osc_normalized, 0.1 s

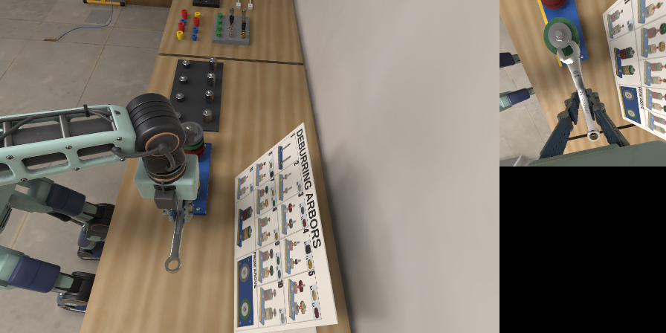R 548 -82 178, 0 0 -100, 100 1 0, 19. Base. Camera 652 -340 758, 7 56 -83, 100 1 9

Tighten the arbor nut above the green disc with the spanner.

[-0.006, 0.034, 0.000, -0.005, 0.015, 0.000, 0.89, 0.000, 0.000, 0.000]
